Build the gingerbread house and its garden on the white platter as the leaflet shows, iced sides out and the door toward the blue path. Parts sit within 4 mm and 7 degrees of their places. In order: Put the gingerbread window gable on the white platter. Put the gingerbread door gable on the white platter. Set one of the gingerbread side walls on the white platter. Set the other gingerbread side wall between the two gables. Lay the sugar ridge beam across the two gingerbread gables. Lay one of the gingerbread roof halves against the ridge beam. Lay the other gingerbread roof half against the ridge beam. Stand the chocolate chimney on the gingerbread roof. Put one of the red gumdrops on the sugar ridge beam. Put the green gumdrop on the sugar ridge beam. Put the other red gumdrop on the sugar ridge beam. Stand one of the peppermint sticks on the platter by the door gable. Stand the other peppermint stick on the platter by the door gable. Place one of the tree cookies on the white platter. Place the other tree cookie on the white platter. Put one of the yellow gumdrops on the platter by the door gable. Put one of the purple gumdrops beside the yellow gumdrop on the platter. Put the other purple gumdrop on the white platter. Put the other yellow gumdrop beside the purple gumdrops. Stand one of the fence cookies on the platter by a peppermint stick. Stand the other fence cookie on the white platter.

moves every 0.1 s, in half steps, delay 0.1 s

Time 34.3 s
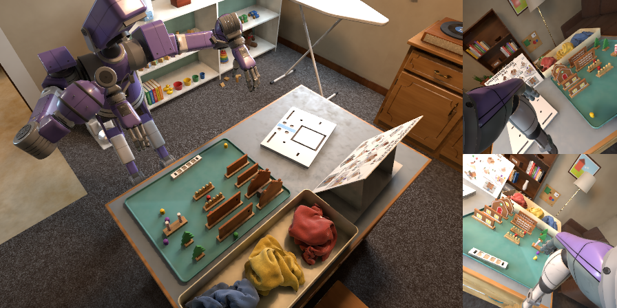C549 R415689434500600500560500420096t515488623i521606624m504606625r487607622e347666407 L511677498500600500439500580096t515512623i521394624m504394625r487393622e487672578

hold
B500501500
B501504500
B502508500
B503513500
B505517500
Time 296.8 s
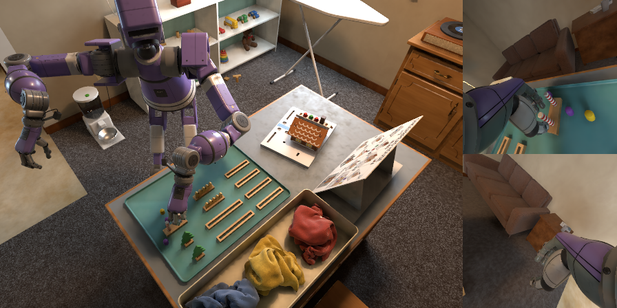C549 R327705418500600500458500409033t515522625i524571626m506571625r490540566e292662502 L452732377500600497522503597026t515474624i524433625m506433625r490460566e504703459

Lt500496500i500505500m500504500
Lt500496500i500505500m500504500
Li500505500m500504500
Lt500497500i499505500m500505500
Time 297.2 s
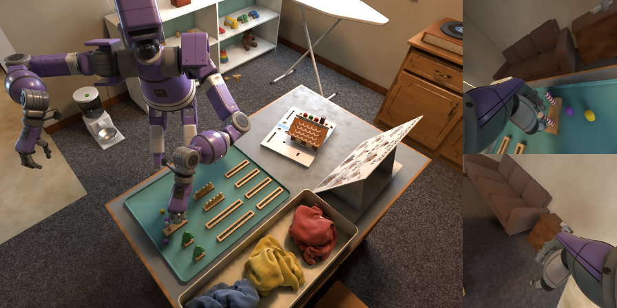C549 R327705418500600500458500409033t515522625i524571626m506571625r490540566e292662502 L452732377500600497522503597015t515469624i524439625m506438625r490460566e504703459

Lt500497500i499505500m500505500
Lt500496500i500505500m500505500
Lt500496500i500505500m500505500
Lt500501500i500500499m500505500
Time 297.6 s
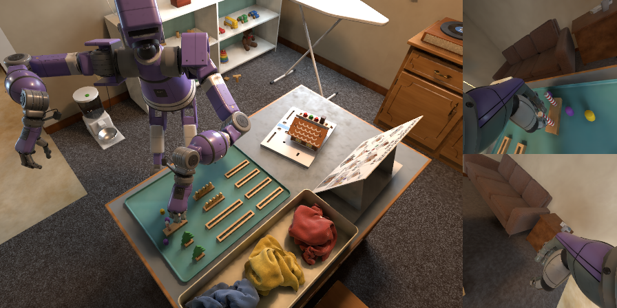C549 R327705418500600500458500409033t515522625i524571626m506571625r490540566e292662502 L452732377500600497522503597006t515466624i524444626m506444625r490460566e504703459

Lt500499500i500501500m500503500
Lt501494498i499503499m500501499
Lt501489497i499506499m500501498r500500497
Lt501491498i499504499
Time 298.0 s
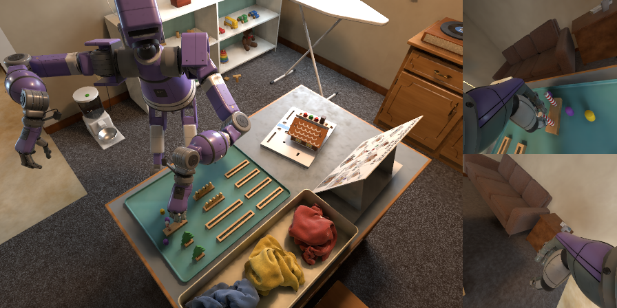C549 R327705418500600500458500409033t515522625i524571626m506571625r490540566e292662502 L452732377500600497522503597005t515466624i524445626m506446625r490460565e504703459

Li499505498r500500497
L500492502t501492498m500503499r500500497
L500482502
L502464502r500500497
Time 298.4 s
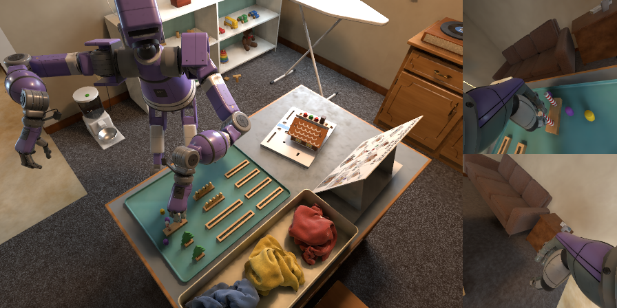C549 R327705418500600500458500409033t515522625i524571626m506571625r490540566e292662502 L452731377500600497522503597004t515464624i524445626m506446625r490460561e504702459

L507450505r500499497
L526446512t501491497
L551452521500498498500r500499498
L573468526502496498500i498506498m500504498r500499498
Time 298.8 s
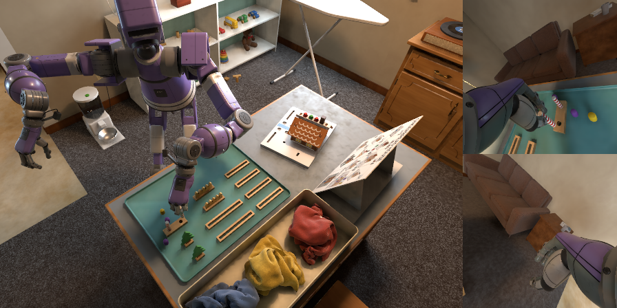C549 R327705418500600500458500409033t515522625i524571626m506571625r490540566e292662502 L456721379500600496522504598003t515464624i524445626m506446625r490459558e506699459

L585480528502496498500t501491497
L589488529502496498500t501490497i498507498r500499499
L591490529503496496500m499504498
L590492533503496496500
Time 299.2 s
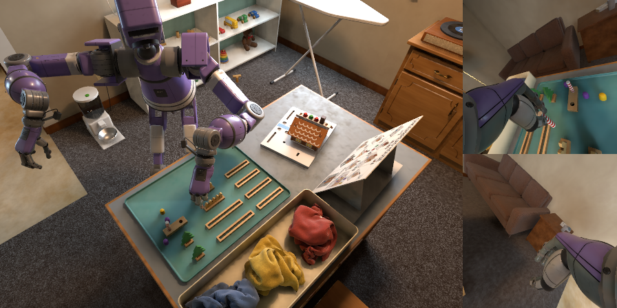C549 R327705418500600500458500409033t515522625i524571626m506571625r490540566e292662502 L471717385501600497519503598003t515464624i524445626m507446625r490458556e518696466

L589494537500496498500e557474560
L582496542500496498500
L579496547503494496500
L577500551503494496500
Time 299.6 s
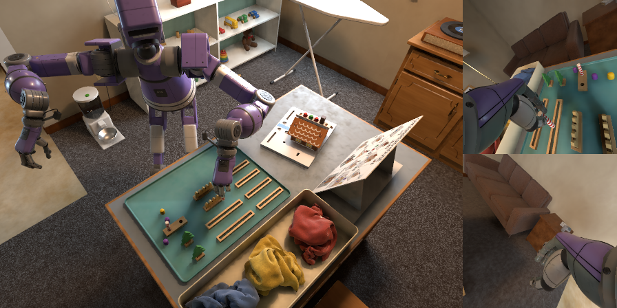C549 R327705418500600500458500409033t515522625i524571626m506571625r490540566e292662502 L493716394503600498516502599003t514464624i524445626m506446625r490457556e529691479

L575500553502496498500
L576504557502496498500
L577506559501494496500
L577506559501494496500
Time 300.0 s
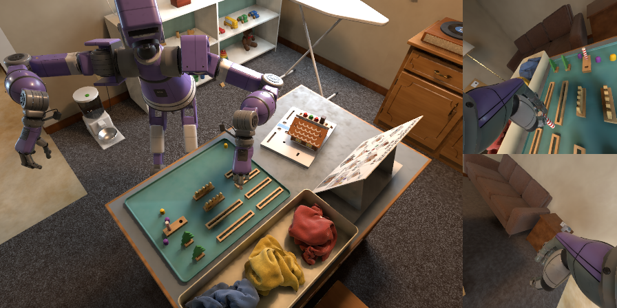C549 R327705418500600500458500409033t515522625i524571626m506571625r490540566e292662502 L509716406505600499512500599003t514464624i524445626m506446625r490457556e539683495

L580504558502496498500
L576504559502496498500
L571504562502494498500e498386564
L566504567503494496500
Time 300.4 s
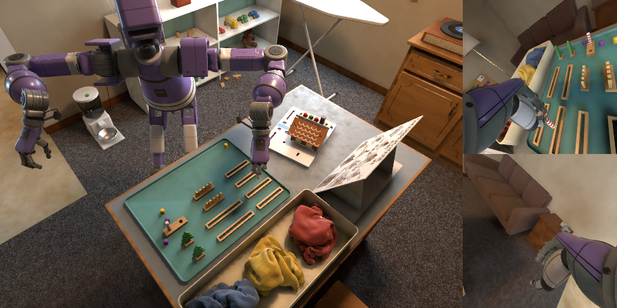C549 R327705418500600500458500409033t515522625i524571626m506571625r490540566e292662502 L525718418508600500509499600003t514464624i524445626m506446625r490457556e544661512

L564504569501494496500
L560506577503494496500
L558506580502494498500
L552506581502494498500
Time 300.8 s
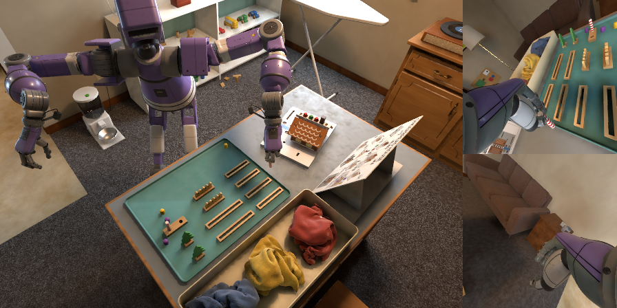C549 R327705418500600500458500409033t515522625i524571626m506571625r490540566e292662502 L538718434510599502504498600003t514463624i524445626m506446625r490457556e540641524

L545508582503494496500
L539508581503494496500
L539506585503494496500
L537506585
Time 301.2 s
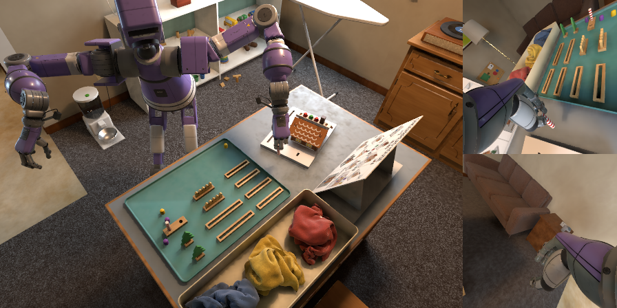C549 R327705418500600500458500409033t515522625i524571626m506571625r490540566e292662502 L548720452512599503500497600003t514463624i524445626m506446625r490457556e535632534

L535506587503496496500
L533506582503494496500t502490497i498508497
L529508574502494498500
L522518552
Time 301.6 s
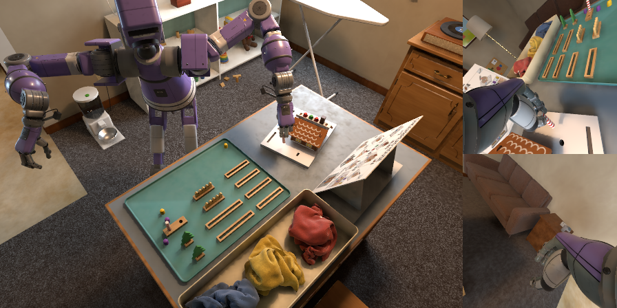C549 R327705418500600500458500409033t515522625i524571626m506571625r490540566e292662502 L555721469514599504496496600003t515463624i524446626m506446625r490457556e529631548

L515528533502498498500
L508526513
L503520505
hold
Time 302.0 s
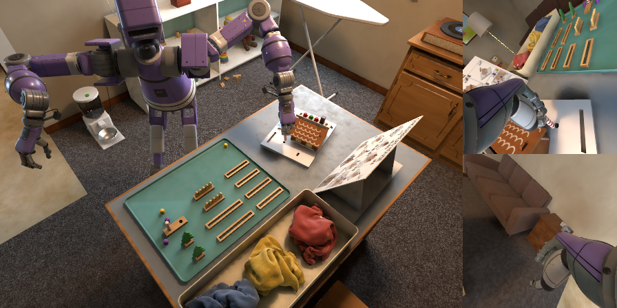C549 R327705418500600500458500409033t515522625i524571626m506571625r490540566e292662502 L558726475515599505495496600002t515463624i523446626m506446625r490457556e528634552

hold
hold
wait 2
L502502500499500504500
L504506501496500512500
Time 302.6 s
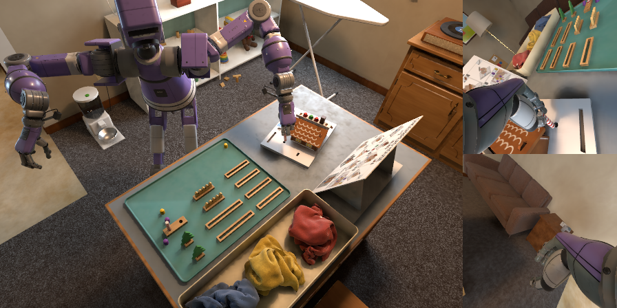C549 R327705418500600500458500409033t515522625i524571626m506571625r490540566e292662502 L558727476515599505494495600002t515463624i523446626m506446625r490457556e528634552

L504508501496500513500m500503499
L502508500
L498506500
L498506500
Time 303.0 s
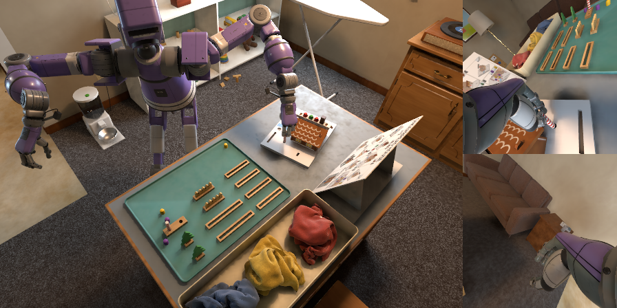C549 R327704419500600500458500409033t515522625i524571626m506571625r490540566e292662502 L559728476508600503495497600003t515463624i524446626m506446625r490457556e529641555

hold
L502502500
L500502500
hold
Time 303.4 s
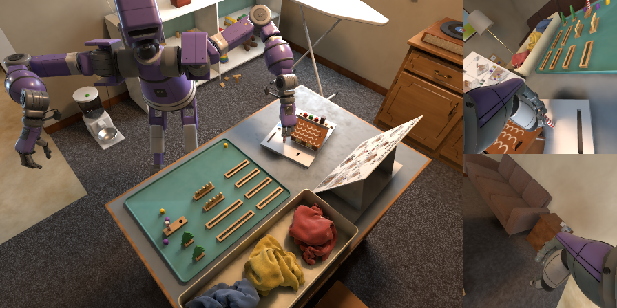C549 R327705418500600500458500409033t515522625i524571626m506571625r490540566e292662502 L558729476508600504495497600003t515463624i524446626m506446625r490457556e530641555

L498502500
L498500498498500502500
L500500500497500504500
L504500503495500505500
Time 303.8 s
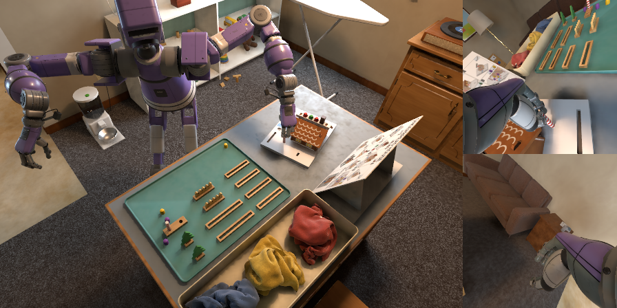C549 R327705418500600500458500409033t515522625i524571626m506571625r490540566e292662502 L558729476508600503495497600003t515463624i524446626m506446625r490457556e530641555

L505502507493500507500
L507502507492500509500
L507502507492500509500
L507502505492500509500
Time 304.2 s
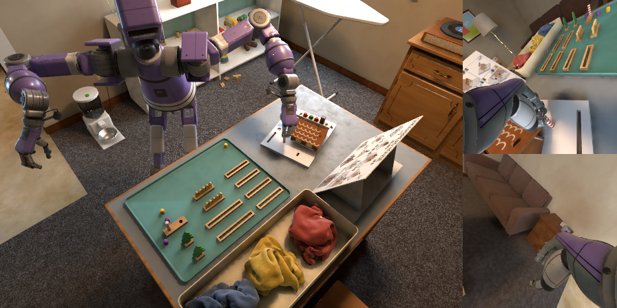C549 R327705418500600500458500409033t515522625i524571626m506571625r490540566e292662502 L559730476503600499495502600003t515463624i524446626m506446625r490457556e529647559

L505502505493500507500
L503504505493500507500
L504504503495500505500
L504504503497500504500
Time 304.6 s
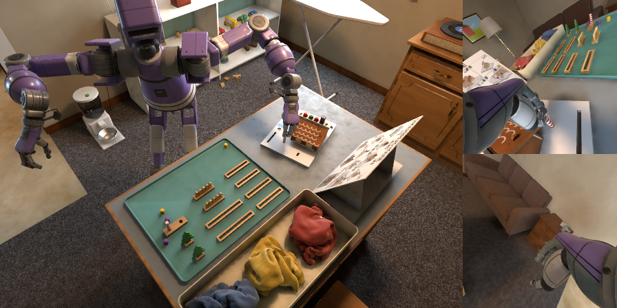C549 R327705418500600500458500409033t515522625i524571626m506571625r490540566e292662502 L560730477497600493495507600003t515463624i524446626m506446625r490457556e528653562

L502504502498500502500
L502504502
L500504500
L500506500
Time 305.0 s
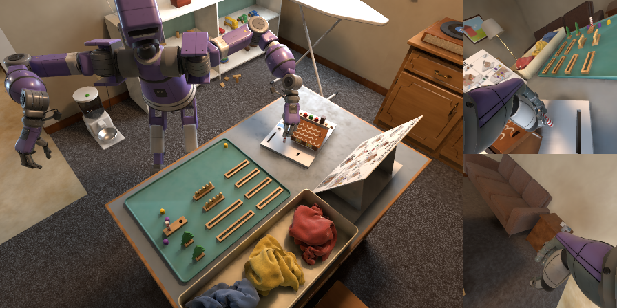C549 R327705418500600500458500409033t515522625i524571626m506571625r490540566e292662502 L560731478496600491494509599003t515463624i524446626m506446625r490457556e528656563

hold
L500502500
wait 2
Lt501495498i499504498m500501499
Lt500501500i500501500m500501500
Li500499500m500499500
Lt500501500i500498500m500498500
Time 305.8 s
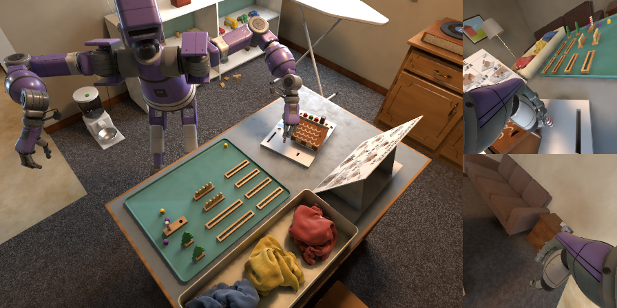C549 R327705418500600500458500409033t515522625i524571626m506571625r490540566e292662502 L560732478496600491494509599004t514465624i524445626m506446625r490457556e528656563

Lt500502500i500497500m500497500
Lt500503500i500497500m500496500
Lt500508500i500489499m500488500r500501504
Li500491499m500490500r500501505
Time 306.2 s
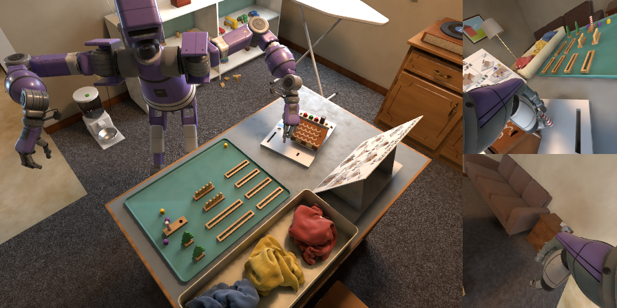C549 R327705418500600500458500409033t515522625i524571626m506571625r490540566e292662502 L560732478496600491494509599010t514467624i524442626m506443625r490457556e528656563

Lt501504500m500494500r500501505
Li500499500r500501505
Lr500501505
hold
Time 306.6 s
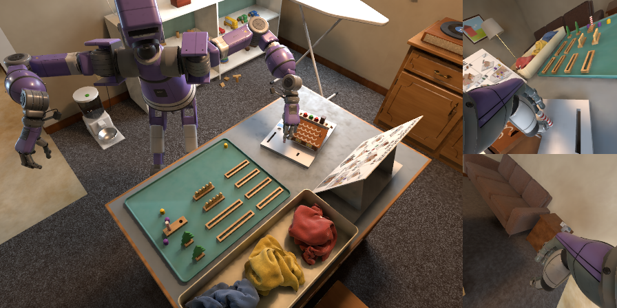C549 R327705418500600500458500409033t515522625i524571626m506571625r490540566e292662502 L560732478496600491494509599024t515473624i524434625m506434625r490459563e528656563

hold
L500488500
L498474498
L494458489
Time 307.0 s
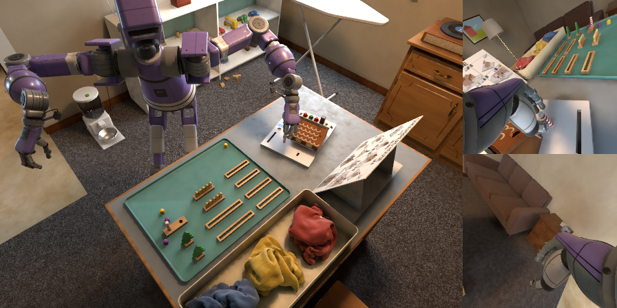C549 R327705418500600500458500409033t515522625i524571626m506571625r490540566e292662502 L560730477496600491495509599023t515473624i524434625m506434625r490459566e528656563

L486450473500498500500m501499500
L474456447500496500500
L462468423502496500500t500501500i500499500
L455474414502496500500
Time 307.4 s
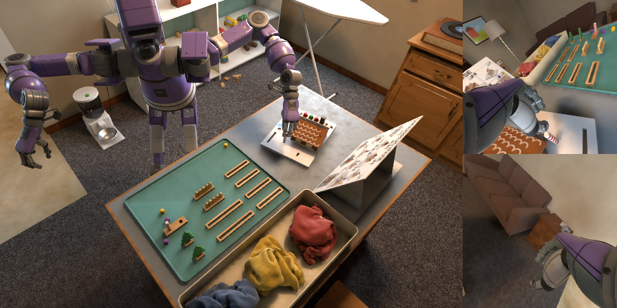C549 R327705419500600500458500409033t515522625i524571626m506571625r490540566e292662502 L556721470496600491493508599024t515473624i524434625m507434625r490459566e528649561

L454474411500496500500
L455472414500496500500
L455474414500494500500i500499500m500499500
L453476413500494500500e506446412
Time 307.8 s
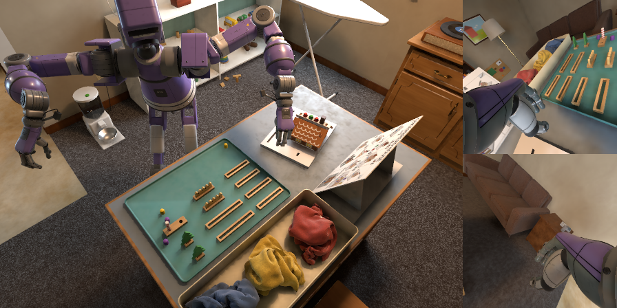C549 R327705418500600500458500409033t515522625i524571626m506571625r490540566e292662502 L547715451497600493490507599025t515473624i524433625m507433625r490459566e533638546

L451478417500496500500
L470486450e503484456
L489494482e507510495
Le508524513
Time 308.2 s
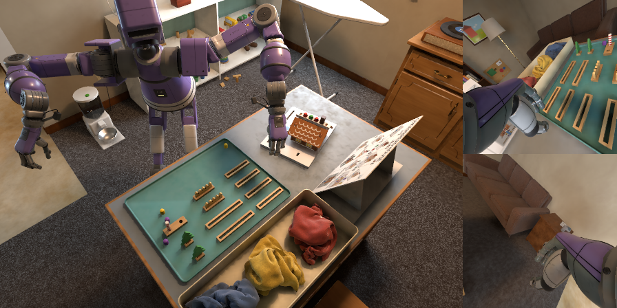C549 R327705418500600500458500409033t515522625i524571626m506571625r490540566e292662502 L539712437497600493487506599026t515473624i524432625m507433625r490459566e534630530

L486498486498498500500t500501500e510522500
L459496453500496500500
L436498433502494500500
L424502431502494500500
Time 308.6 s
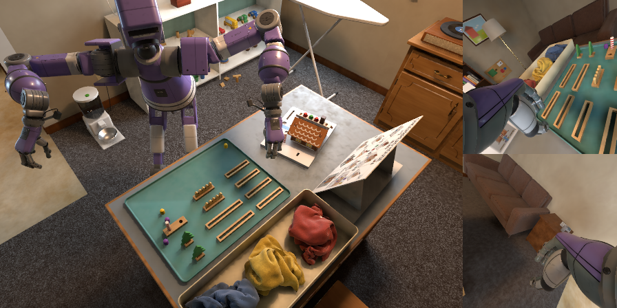C549 R327704419500600500458500409033t515522625i524571626m506571625r490540566e292662502 L533711431497600493486507599027t515474624i524432625m507433625r490459566e537634529

L419502438500494498500
L418502442500494498500
L418504444500492500500
L422508445500492500500e498686413
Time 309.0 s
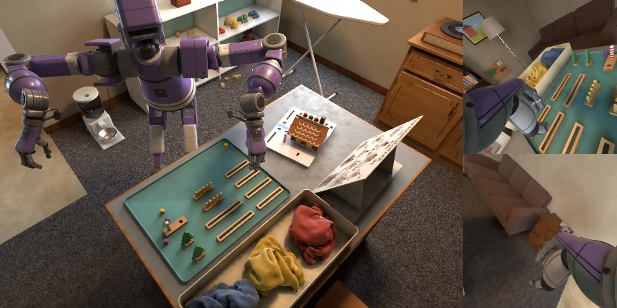C549 R327705419500600500458500409033t515522625i524571626m506571625r490540566e292662502 L516712418498600494481506598027t515474624i524432625m507433625r490459566e543651515

L422508445500492500500
L414506441500494498500
L410508443502494498500
L410508445502494498500e436556394
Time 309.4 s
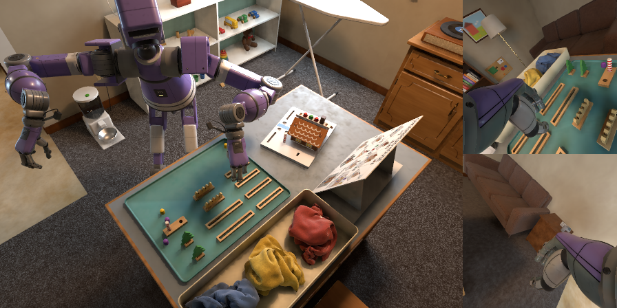C549 R327704418500600500458500409033t515522625i524571626m506571625r490540566e292662502 L499713406498600494475505597027t515474624i524432625m507433625r490459566e538686495

L411506447502494498500
L411506447500496498500
L411508447500496498500
L414508445500494498500e425510423
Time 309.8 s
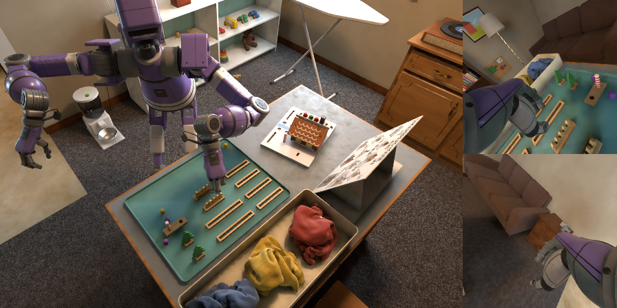C549 R327705418500600500458500409033t515522625i524571626m506571625r490540566e292662502 L481715395499600496471504596027t515474624i524432625m507433625r490459566e524696473

L412508445500494500500
L412506445500494500500
L414508445500494500500
L416506446500492498500
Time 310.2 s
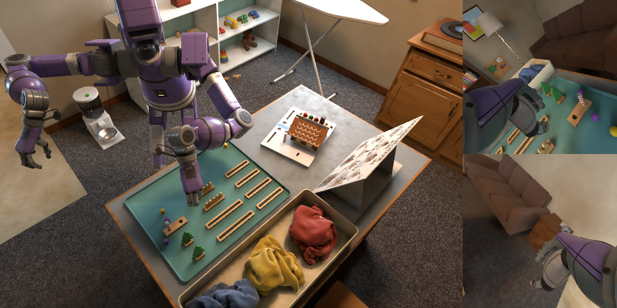C549 R327705418500600500458500409033t515522625i524571626m506571625r490540566e292662502 L462716383500600497467503594027t515474624i524432625m507433625r490459566e507698458

L420512446500494498500
L431522452500496500500
L446532461500496500500
L464540474
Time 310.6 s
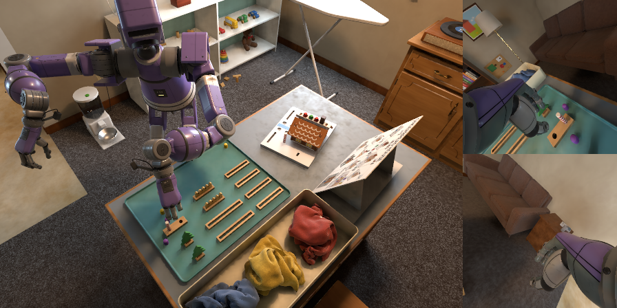C549 R327705418500600500458500409033t515522625i524571626m506571625r490540566e292662502 L446720372501600498463502593027t515474624i524432625m507433625r490459566e489696448

L480536485
L491528492498500502500
L496516497
L500508498
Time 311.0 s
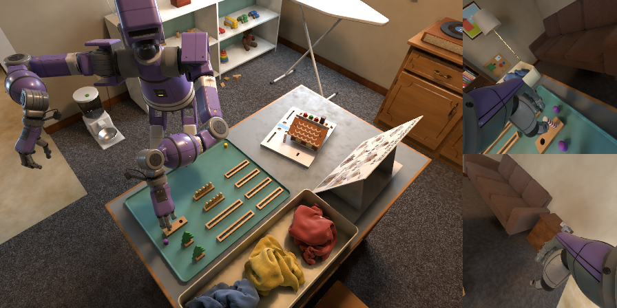C549 R327705418500600500458500409033t515522625i524571626m506571625r490540566e292662502 L442726369501600498462502592027t515474624i524432625m507433625r490459566e482698447

hold
L502500500
Le504494499
hold
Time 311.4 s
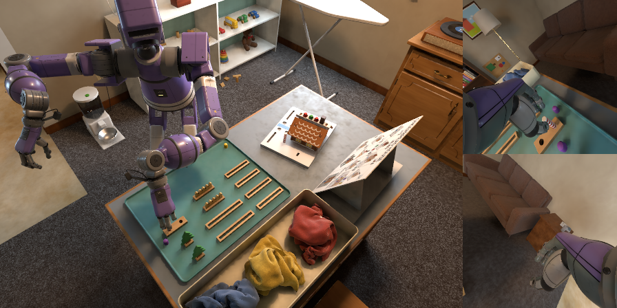C549 R327705418500600500458500409033t515522625i524571626m506571625r490540566e292662502 L442727369501600497462503592027t515474624i524432625m507433625r490459566e482698447

hold
hold
L500504500
L502508500
L504514501
